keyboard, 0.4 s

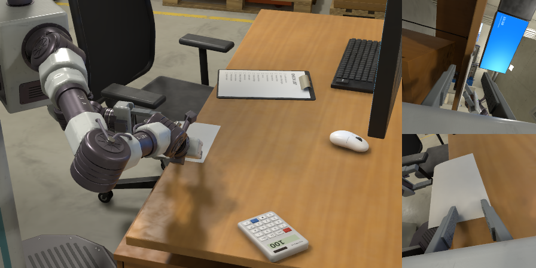R -33 902 1476, 20 64 74, 96 0 -26, 50. L -124 921 1668, 97 0 -26, 0 -100 0, 56. Camera 913, 0 50 87, 100 0 0

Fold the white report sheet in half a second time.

L> d20 s6
